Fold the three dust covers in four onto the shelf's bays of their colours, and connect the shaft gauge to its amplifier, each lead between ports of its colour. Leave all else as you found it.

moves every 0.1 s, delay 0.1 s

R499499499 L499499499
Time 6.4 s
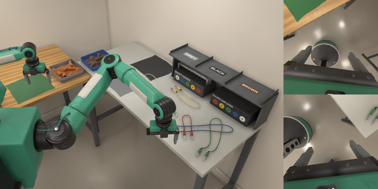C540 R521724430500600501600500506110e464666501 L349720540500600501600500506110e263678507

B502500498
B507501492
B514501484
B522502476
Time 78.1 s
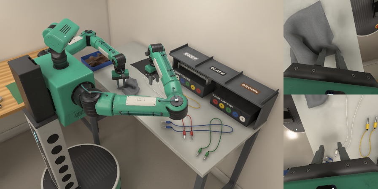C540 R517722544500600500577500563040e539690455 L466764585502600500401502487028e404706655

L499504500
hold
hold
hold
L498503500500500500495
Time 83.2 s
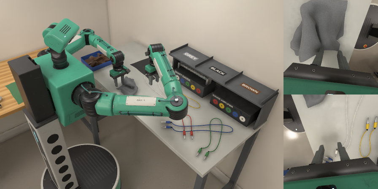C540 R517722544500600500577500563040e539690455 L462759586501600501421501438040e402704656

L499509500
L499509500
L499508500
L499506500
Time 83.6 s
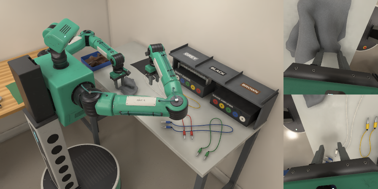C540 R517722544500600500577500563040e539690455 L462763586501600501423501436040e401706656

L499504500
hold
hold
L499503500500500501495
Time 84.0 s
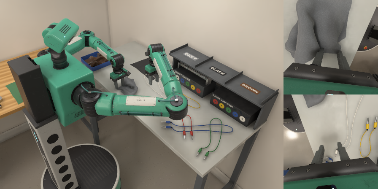C540 R517722543500600500577500563040e539690455 L462764586502600501423502436040e401707656

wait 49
L498503499499500501494
hold
hold
hold
hold
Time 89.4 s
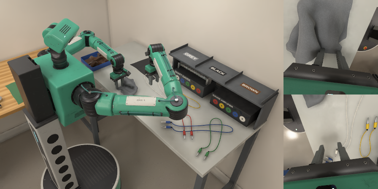C540 R517722544500600500577500563040e539690455 L462764586502600501423502436035e401707656

hold
L498503500500500501495
hold
L498503500500500501494
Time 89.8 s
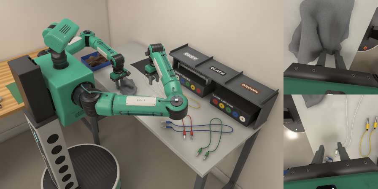C540 R517722544500600500577500563040e539690455 L463764586502600501423502436025e401707656

hold
L497503499500500501495
hold
L498503500499500501493
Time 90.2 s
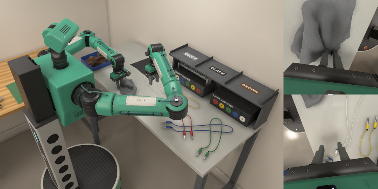C540 R517722544500600500577500563040e539690455 L463764586501600501423502436014e401707656

L498503500499500500493
L498503500500500500495
hold
hold
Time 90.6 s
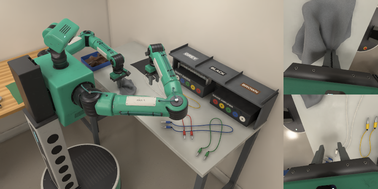C540 R517722544500600500577500563040e539690455 L462764586502600501423502436003e401707656

hold
R500499499 L499497500
R502499496 L501491499
R504499493 L504479499
R505499491 L505469498
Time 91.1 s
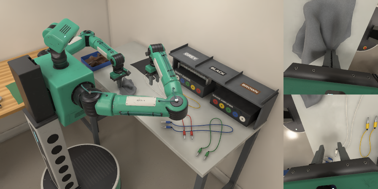C540 R518722543500600500577500563040e539691454 L463763586501600501423501436003e402706656

R506499490 L506464498
R507499489 L506463497
R508500489 L508462497499501500500e507476496
R508501489e497500489 L509462496498501499500
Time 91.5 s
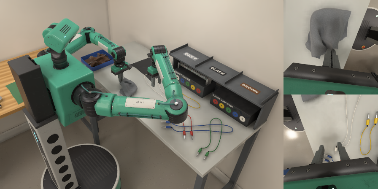C540 R521722539500600500577500563040e538691450 L466749585501600501423501436003e404699655

R508501489 L510462495498500498500
R507500488 L510463494498500498500
R508501488 L510464494497500498500
R508501488 L511463493497500498500
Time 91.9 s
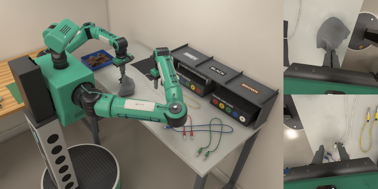C540 R525723534499600500577500563040e536692444 L470733583503600498423501436003e407690653

R508501488 L511464493497500498500
R508501488 L510464494497500498500
R508502489 L510463494497500498500
R508502489 L511462493497500498500
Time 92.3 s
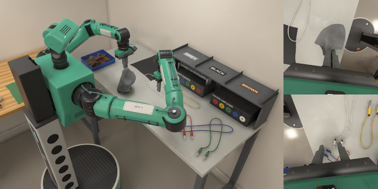C540 R528723530499600500577500564040e535693439 L475719580505600494423500436003e410683650

R507501489501500501500 L510464493497500497500
R507501490503500502500 L510463492497500497500
R505501492507500504500 L509463491496500497500e506483491
R504501493510500507500 L510463491496500496500e505482491
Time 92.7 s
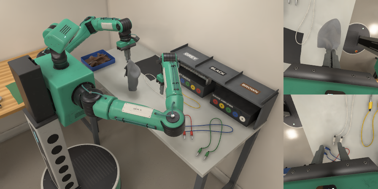C540 R533725525498600502577500564040e533694433 L480702577509599489423500436003e414677646

R503500494512500509500 L509464490495500495500
R503500495512500510500 L509463489495500495500
R504500495512501510500 L509463489495500496500
R504501495513501509500 L509463489495500496500
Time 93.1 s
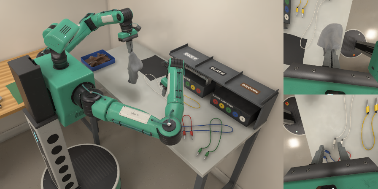C540 R535725522485597517577500564040e528697423 L485687573515597482423500436003e416670642

R503500494513500509500 L508465490495500496500
R502499495512500509500 L507467491495500496500
R501499497508500507500 L505475493496500497500
R501500498505500504500 L503483496498500498500e502492494
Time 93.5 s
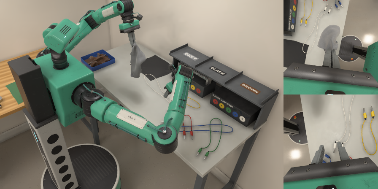C540 R536726520472590534577500564040e523699415 L489672568520595476423500436003e419664638

R500499499503500502500 L501492498e500494497
hold
L498499500500500499500
hold
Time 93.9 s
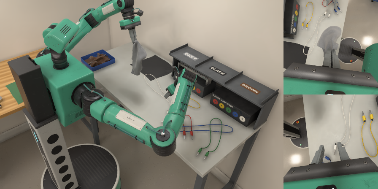C540 R537726519468586539577500564040e521699413 L491667567521594474423500436003e419661636

hold
hold
hold
hold
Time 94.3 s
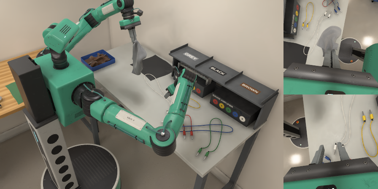C540 R537726519468586539577500564040e521699413 L491667567522594474423500436003e419661636

L494503506
L489507513501500501500
R498499501 L481513523503500503500
L475517530505500504500
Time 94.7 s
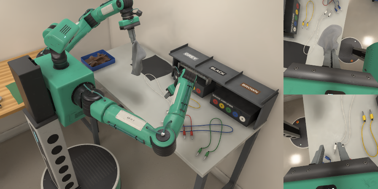C540 R537726519468586539577500564040e521699413 L489669570522594475423500436003e417663638

L471521535506500504500e471504522
L470522537505500505500e464499522
L469522539505500505500e465504522
L470522538506500505500e465503519
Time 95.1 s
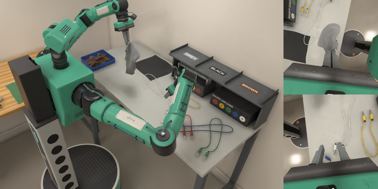C540 R537726519468586539577500564040e521699413 L478678584516597481423500436003e405665647

L470523538506500505500e463500517
L470522538506500505500e464504516
L469522538506500505500e463503514
L470523538506500505500e461501512
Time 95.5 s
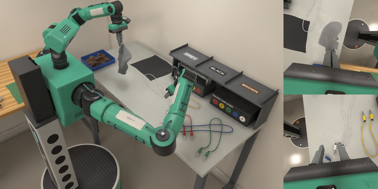C540 R537726519468586539577500564040e521699413 L466687600509599489423500436003e389666655

L471522537506500504500e465504510
L473522534505500504500
L480522525504500503500
L488523515503500503500
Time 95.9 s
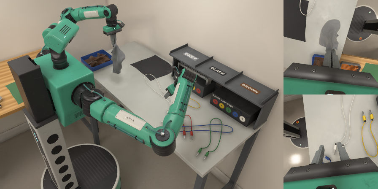C540 R537726519468586539577500564040e521699413 L454697615503600497423500436003e374669660

L497524503
L504524494
L508523488
L510523485
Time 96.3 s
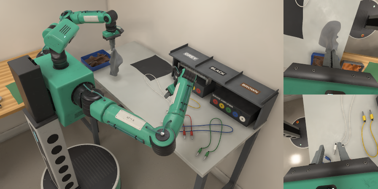C540 R537726519468586539577500564040e521699413 L452708618500600500423500436003e373674662

L512522483e518505498
L513521483
L513521482
L513522482
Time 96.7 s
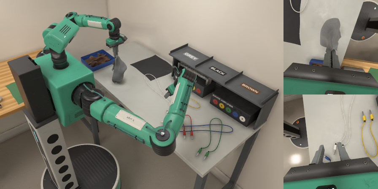C540 R537726519468586539577500564040e521699413 L458718611500600500423500436003e380676661

L513522482
L513521483
L513521482
L513521482
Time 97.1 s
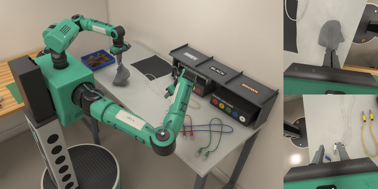C540 R537726519468586539577500564040e521699413 L464727604500600500423500436003e389680659

L513522482e521507493
L513522483
L513521482
L513521483e522518492
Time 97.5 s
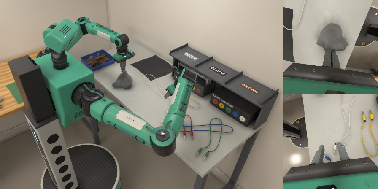C540 R537726519468586539577500564040e521699413 L470737596500600500423500436003e399683656

L513521482e523521491
L514521482e522517490
L513521482
L513521482
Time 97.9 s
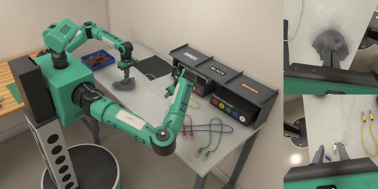C540 R537726519468586539577500564040e521699413 L476746589500600500423500436003e408690652

L513519483
L513519483
L513516483
L512512483
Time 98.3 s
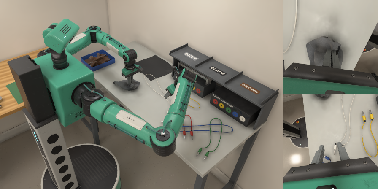C540 R537726519468586539577500564040e521699413 L482755581500600500423500436003e417695647

L511509484
L510508486
L507506490
L505504493
